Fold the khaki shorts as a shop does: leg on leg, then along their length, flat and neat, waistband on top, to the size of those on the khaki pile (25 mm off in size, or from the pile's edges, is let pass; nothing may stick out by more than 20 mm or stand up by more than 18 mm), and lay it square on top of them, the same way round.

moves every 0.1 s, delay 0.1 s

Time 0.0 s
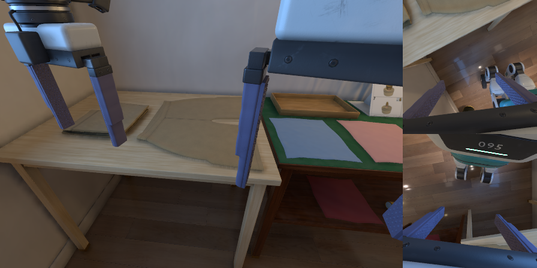C534 R527539276500600500409500542128e589486236 L448545317500600500591500458128e388492275 E524533

hold
B500500502
B500500508
B500500516
B500500525
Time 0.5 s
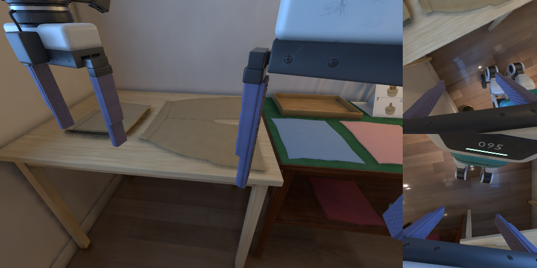C534 R527539276500600500409500542128e589486235 L448545317500600500591500458128e389492275 E524533

L499500500 B500500533
B500500540
R499500500 B500500546
B500500553
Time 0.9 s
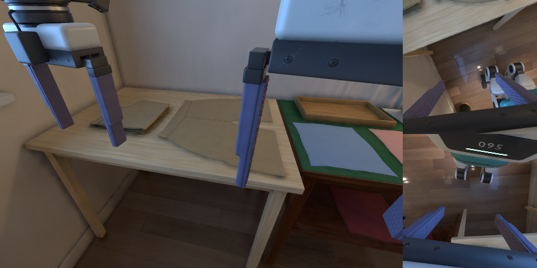C534 R527539276500600500409500542128e590486234 L448545317500600500591500458128e389492276 E524533

B500500559
L499500499 B500500564
B500500569
B500500573
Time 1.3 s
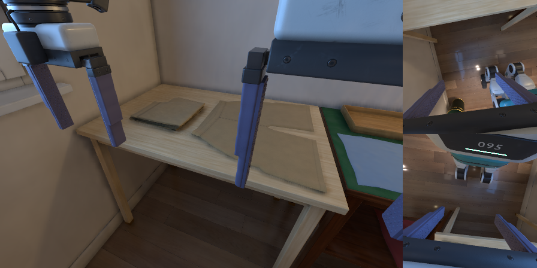C534 R527539276500600500409500542128e590486234 L448545317500600500591500458128e390492277 E524533

B500500576
B500500579
B500500581
B500500581
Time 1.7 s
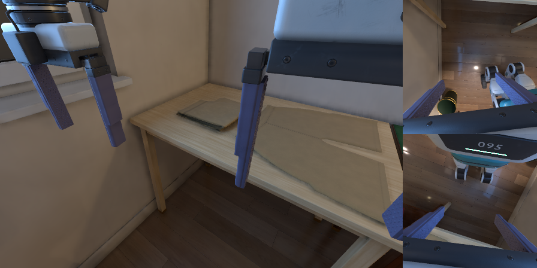C534 R527539276500600500409500542128e590486233 L448545317500600500591500458128e390492278 E524533

B500500581
B500500580
B500500578
B500500576
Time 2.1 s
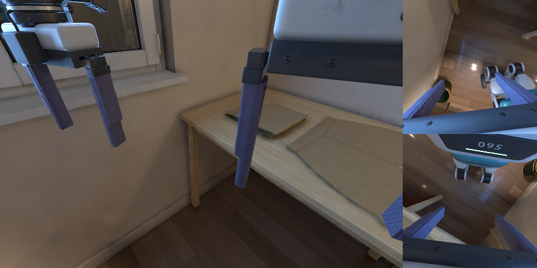C534 R527539276500600500409500542128e590486233 L448545317500600500591500458128e390492278 E524533

B500500573
B500500569
B500500564
B500500559
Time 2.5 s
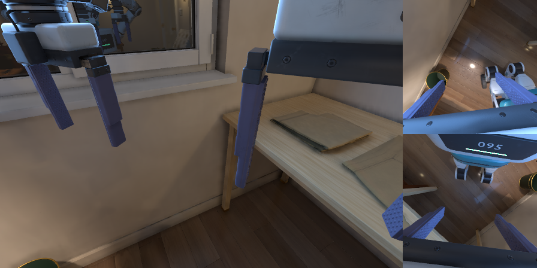C534 R527539276500600500409500542128e590486234 L448545317500600500591500458128e389492277 E524533

B500500553
B500500546
L501500500 B500500539
B500500532
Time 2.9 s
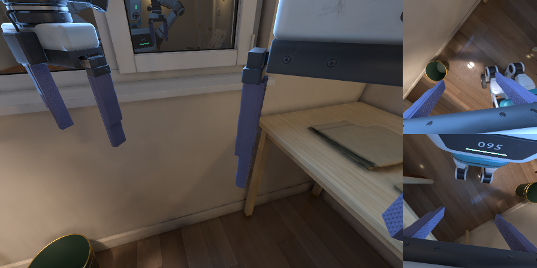C534 R527539276500600500409500542128e590486235 L448545317500600500591500458128e389492276 E524533

B500500524
B500500516
R501500500 L501500501 B500500508
B503500502
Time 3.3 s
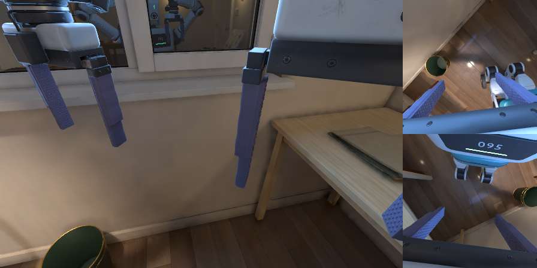C534 R527539276500600500409500542128e589486236 L448545317500600500591500458128e388492275 E524533

B512500500
B524500500
B536500500
B546500500
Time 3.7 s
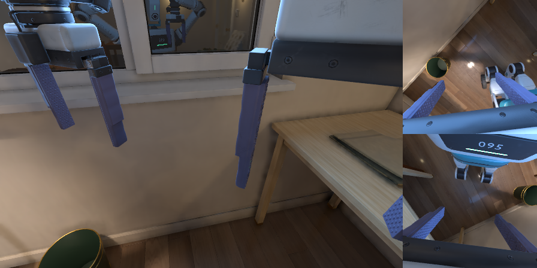C534 R527539276500600501409500542128e589486235 L448545317500600500591500458128e388492273 E524533

B554500500
B560500500
B563500500
B563500500
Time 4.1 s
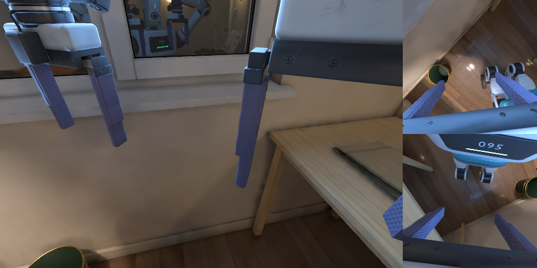C534 R527539276500600500409500542128e588486233 L448545317500600500591500458128e387492271 E524533

B562500500
B558500500
B552500500
B543500500
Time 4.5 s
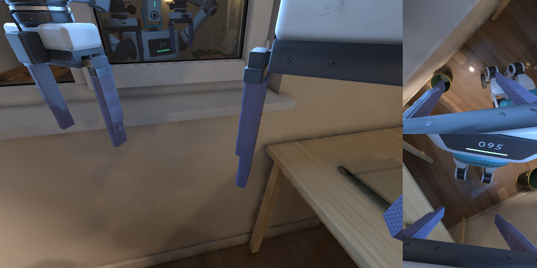C534 R527539276500600500409500542128e588486233 L448545317500600500591500458128e387492272 E524533

B534500500
B523500500
B511500500
B502500496
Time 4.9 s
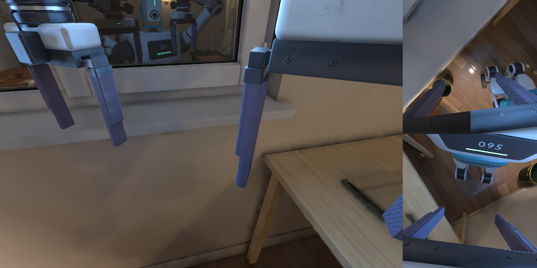C534 R527539276500600500409500542128e589486235 L448545317500600500591500458128e388492274 E524533

B498500489
B499500479
B500500468
B501500459
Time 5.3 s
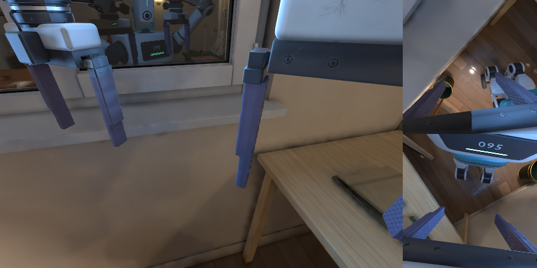C534 R527539276500600500409500542128e589486237 L448545317500600500591500458128e388492273 E524533

L501500500 B501500451
R501500499 B501500443
B500500436
B500500431
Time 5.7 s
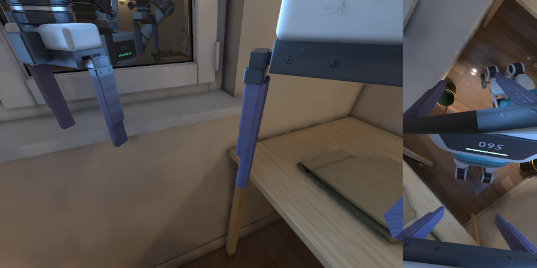C534 R527539276500600500409500542128e589486238 L449545317500600500591500458128e387492272 E524533

B500500427
L501500500 B500500423
B500500421
B500500422
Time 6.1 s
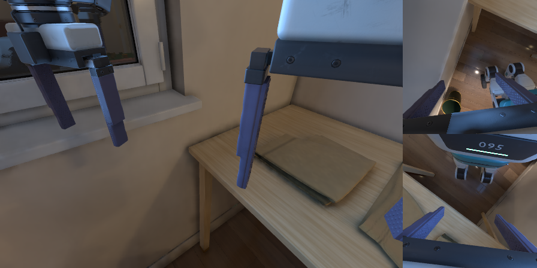C534 R527539276500600500409500542128e589486239 L449545317500600500591500458128e387491272 E524533

B500500423
B500500425
B500500429
B500500434
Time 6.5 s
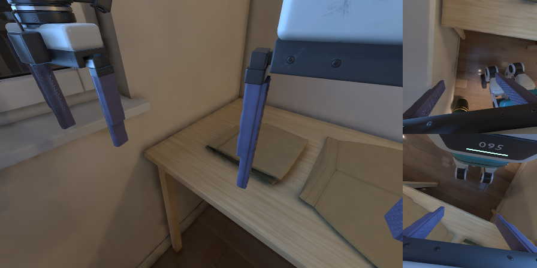C534 R527539276500600500409500542128e589486239 L449545317500600500591500458128e387491272 E524533

B500500440
B500500447
L499500500 B500500455
B500500464
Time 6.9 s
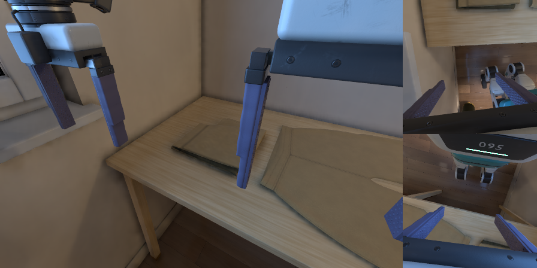C534 R527539276500600500409500542128e589486238 L449545317500600500591500458128e388491273 E524533

B500500474
R499500501 B500500484
L499500500
hold
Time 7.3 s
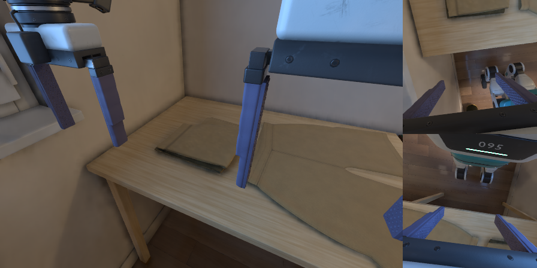C534 R527539276500600500409500542128e589486236 L449545317500600500591500458128e388492275 E524533

hold
hold
hold
E491502
E468507
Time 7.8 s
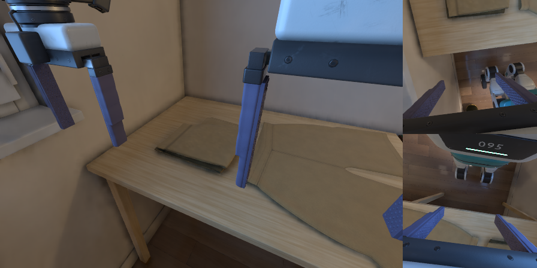C534 R527539276500600500409500542128e589486236 L448545317500600500591500459128e388492275 E524533

E439514
E418519
E417520
E439514
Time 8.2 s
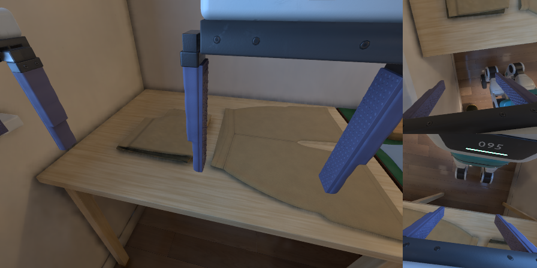C537 R513537282500600500401500517128e583484260 L426543302500600500599500483128e379490245 E509537

hold
hold
hold
hold
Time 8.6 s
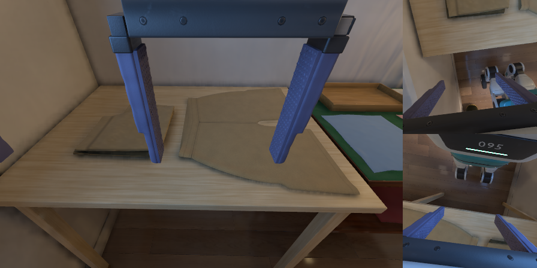C539 R504536284500600500400500501128e577483273 L415542290500600500600500499128e377489226 E500539

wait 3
R500498500 L500498500
R500492500e500492500 L500492500e500492500
R500485500e500485500 L500485500e500485500
R500480500e500481500 L500480500e500480500
